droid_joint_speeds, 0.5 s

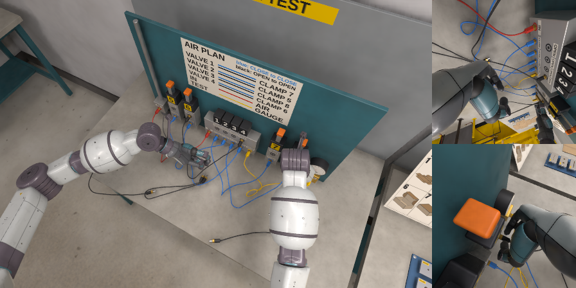R joints 101 34 -51 67 48 -95 115, 974 -312 928, 27 47 -84, 8 -88 -47, 9, tips 24 37 133, 26 80 135, 9 54 91. L joints 93 37 -58 93 95 -60 145, 831 -29 975, 21 -98 -4, 0 -4 100, 8, tips 24 -38 133, 26 -79 135, 9 -54 93. Torso joints 379. Base. Camera 467 -288 1949, 40 25 -88, 48 -87 -3

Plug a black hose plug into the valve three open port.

[0.00, 0.08, 0.00, 0.11, 0.05, -0.05, 0.02, 0.93, 0.000, 0.000, 0.000, 0.000, 0.000, 0.000, -0.002, 0.000, 0.003, 0.00, 0.00, 0.00, 0.00, 0.00, 0.00, 0.00, 0.93, 0.000, 0.000, 0.000, 0.000, 0.000, 0.000, 0.000, 0.000, 0.000, 0.001, 0.000, 0.000, 0.000]
